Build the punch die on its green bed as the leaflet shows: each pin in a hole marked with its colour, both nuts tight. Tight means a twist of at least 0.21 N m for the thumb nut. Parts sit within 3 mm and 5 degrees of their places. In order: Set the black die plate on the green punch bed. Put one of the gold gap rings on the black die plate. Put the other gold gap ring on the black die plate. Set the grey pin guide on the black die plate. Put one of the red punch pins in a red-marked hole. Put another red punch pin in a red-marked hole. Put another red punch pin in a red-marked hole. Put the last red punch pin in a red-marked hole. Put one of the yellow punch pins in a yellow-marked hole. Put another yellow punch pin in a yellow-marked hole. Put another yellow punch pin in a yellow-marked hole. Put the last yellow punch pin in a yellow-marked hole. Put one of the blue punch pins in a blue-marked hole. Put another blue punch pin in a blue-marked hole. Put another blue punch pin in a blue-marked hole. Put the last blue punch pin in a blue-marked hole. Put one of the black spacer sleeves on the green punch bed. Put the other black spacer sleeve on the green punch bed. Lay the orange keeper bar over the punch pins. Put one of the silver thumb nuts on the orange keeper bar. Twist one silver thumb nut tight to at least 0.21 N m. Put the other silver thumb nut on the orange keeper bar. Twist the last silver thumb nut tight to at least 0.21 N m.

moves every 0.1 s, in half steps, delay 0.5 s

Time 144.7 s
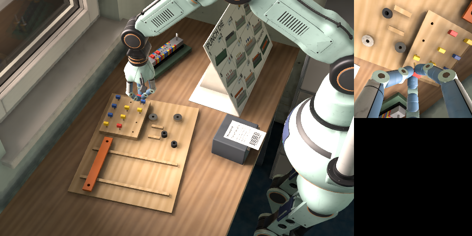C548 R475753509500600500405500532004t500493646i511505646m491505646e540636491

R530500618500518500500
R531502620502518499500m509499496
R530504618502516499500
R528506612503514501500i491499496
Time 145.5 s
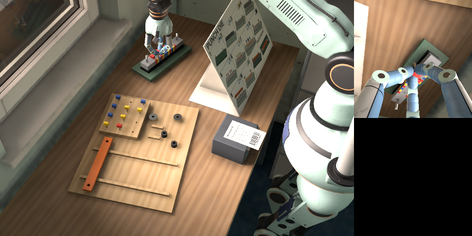C548 R488750562500600500418500557004t500492646i511506646m491505646e548642517

hold
R501500502t500501499
hold
hold
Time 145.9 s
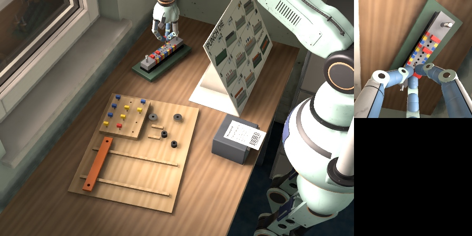C548 R493753581500600499422500563004t500493646i511506646m491505647e551652528

R499506498
R503512496
R502514499
R501510502
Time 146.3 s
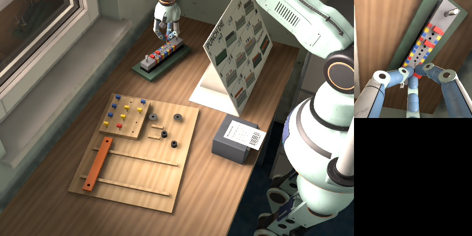C548 R494754584500600500423500563004t500493646i511506646m491505647e552655530

R501508502
R499508503
hold
hold
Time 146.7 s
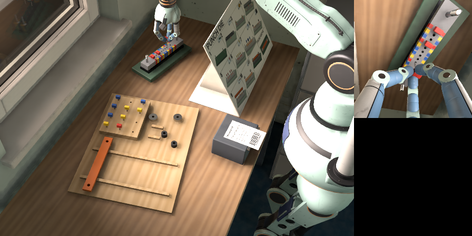C548 R494756584500600501423500563004t500492646i511506646m491505647e551655530

hold
R500498500
R500492500
R500488500
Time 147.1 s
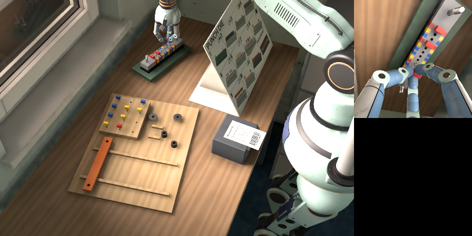C548 R494757584500600501423499563004t500493646i511506646m491505646e551656531

R500488500
hold
R500498500
hold
hold
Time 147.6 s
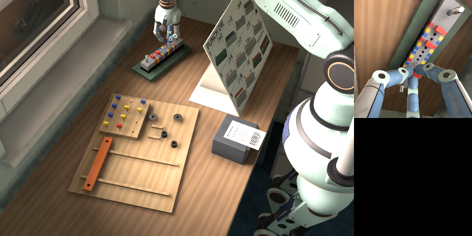C548 R494757584500600501423500563004t500493646i511506646m491505647e551656531

R499504498
R499506498
R500508500
R499508503
R499510503
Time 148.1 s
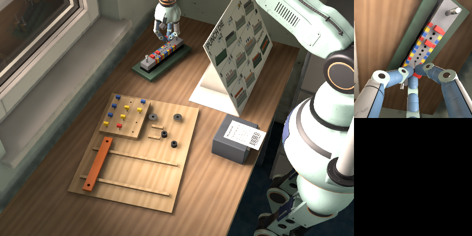C548 R494755584500600501423500563004t500493646i511506646m491505647e552655530

R501508502
R500504500
R500502500
hold
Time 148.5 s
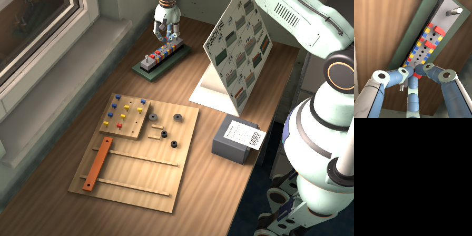C548 R494756584500600501423500563004t500493646i511506646m491505647e551656531

hold
hold
R499504498
R501508497
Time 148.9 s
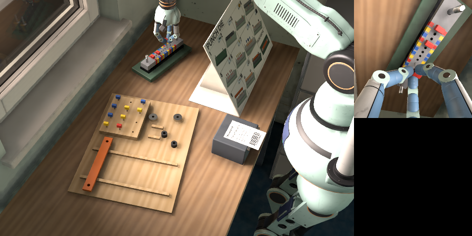C548 R494758584500600501423500563004t500493646i511506646m491505647e551657531

R501510497
R500510500
R498510501
R500510500
R500510500
R500510500
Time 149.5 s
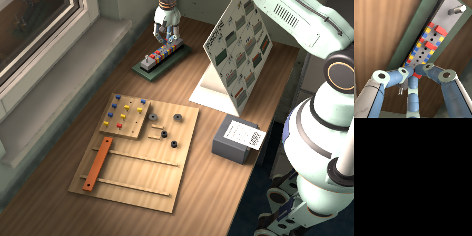C548 R494759584500600500423500563004t500493646i511506646m491505647e551657531

R500512500
R500512500
R500510500
R500510500
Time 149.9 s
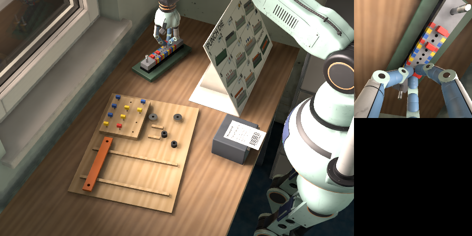C548 R494761584500600500423500563004t500493646i511506646m491505647e551659531

hold
hold
hold
Rt500501500i495499498m505499498
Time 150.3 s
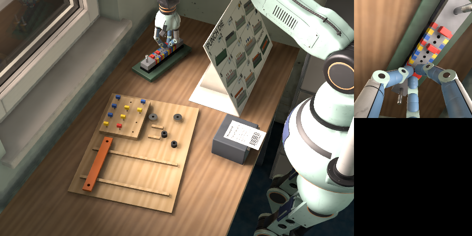C548 R494763584500600501423500563004t500492646i511506646m491505646e550660532

Rt500499500i499500500m501500500
Rt500498500i502501500m498501500
Rt500496500i504502500m497502500
Rt500492500i506504499m494504499
Rt500492500i505504500m495504500
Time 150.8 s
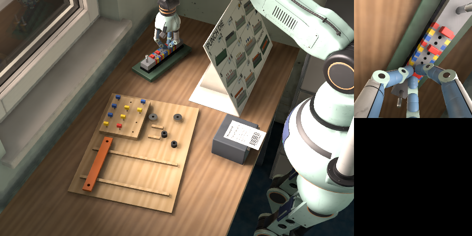C548 R494765584500600501423500563004t500492646i511506646m491505647e550661532

Ri501501500m497503500
hold
R499488498
R497464495500498500500
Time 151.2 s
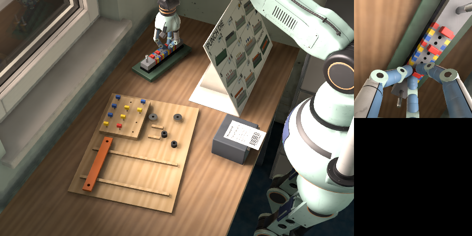C548 R494765584500600501423500563010t500489646i514507646m488506647e550661532

R489454472500496500500
R475464436499492498500
R463478406498490496500
R459486390498486496500
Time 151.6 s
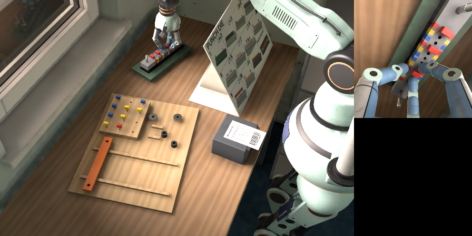C548 R494764584500600500423500563020t500482646i516509646m484509647e550661532

R459492390498484496500
R458496389498484496500
R456498385498484496500
R457500387498482496500
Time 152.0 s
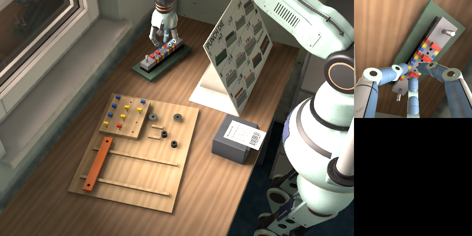C548 R490757574500600500420500560020t500482646i516509646m484509647e550654527

R458502389496482497500
R459504390496482497500
R458506389498482496500
R458506389498482496500
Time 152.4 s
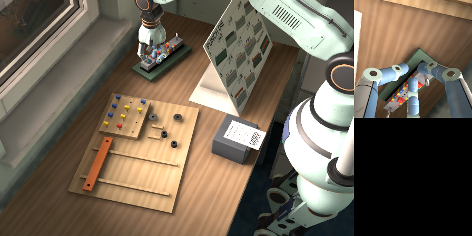C548 R482755550503600500414502551020t500482646i516509646m484509647e544647515

R457508391496484497500
R458512389496484497500
R461516398496486497500
R465518410497488499500
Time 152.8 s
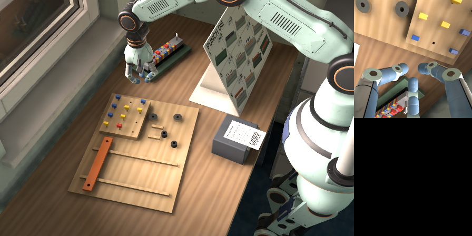C548 R473756526505600499408505538020t500482646i516509646m484509647e538646503

R474520430497492499500
R483522452499494498500
R488518474
R494508489
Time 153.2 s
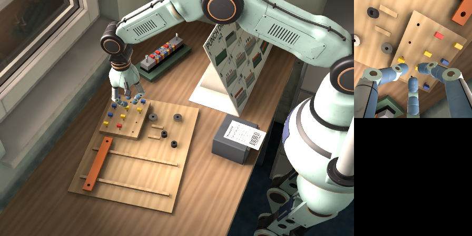C548 R464758501508600499404508526020t500482646i516509646m484509647e533650490

hold
hold
hold
R501510502
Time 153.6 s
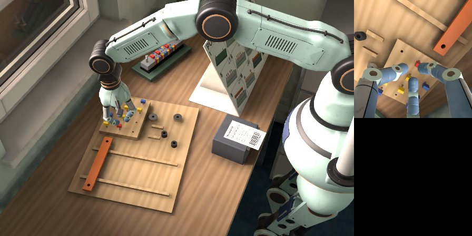C548 R459762488510600498403510521020t500482646i516509646m484509647e529657482

R500520500498498501500
R500522500
R500518500
R500514500
R500512500
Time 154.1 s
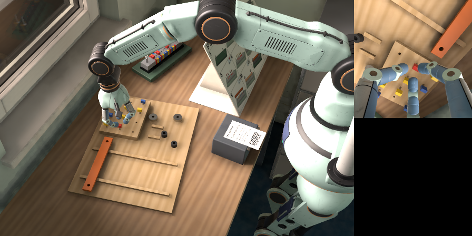C548 R458762487509600498403510521020t500482646i516509646m484509647e528658481

hold
hold
hold
Rt500504500i496498500m504497500
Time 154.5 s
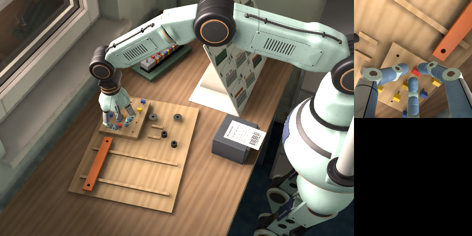C548 R458767487509600497402509520020t500482646i516509646m484509647e527661481

hold
Rt500504500m504497500
Rt500504500i496498500m505497500
Rt500504500i496498500m505498500
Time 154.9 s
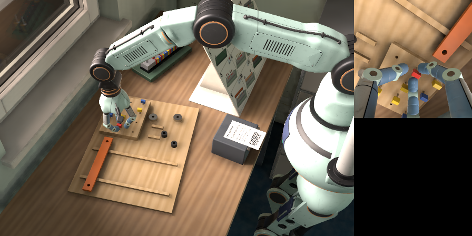C548 R458768487509600497402509520020t500482646i516509646m484509647e527662482

Rt500504500i500501500m501500499
Rt500504500m500501499
Rt500501500i498500499m502499499
Rt500501499i493496497m507496497
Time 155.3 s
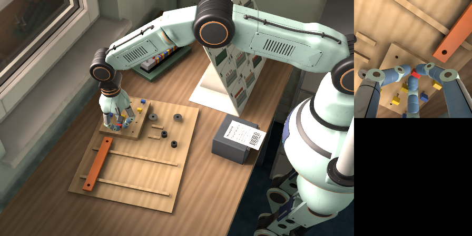C548 R458768487509600497402509520011t500487646i512507646m488507647e527662482

Rt500503498i490494496m510494496
Ri491495496
Ri492496496m509497496
Rt500504498
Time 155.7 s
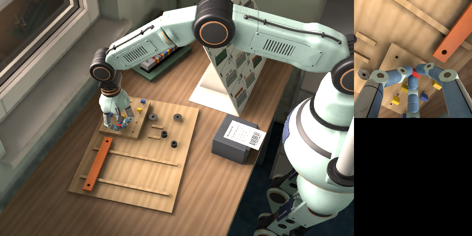C548 R458768487509600497402509520008t500491646i512507647m489506647e527662482

hold
Ri492497496m508498496
R500490500
R500472500
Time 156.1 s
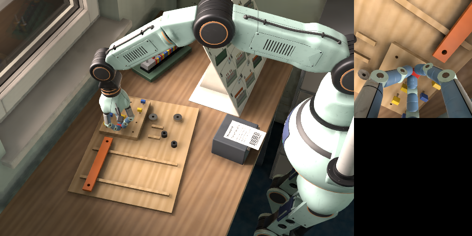C548 R458768487509600497402509520005t500490646i511505646m490504647e527662482

R504450512500502500500
R513434532500506500500
R523434560500508500500
R535444586500510500500
R543454604500514500500
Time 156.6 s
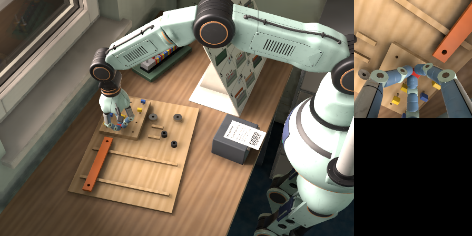C548 R458767487509600497402509520005t500491646i511505646m490504647e527661482

R545464612502516499500
R545476612501516497500
R546482611499516498500
R546486614500516500500
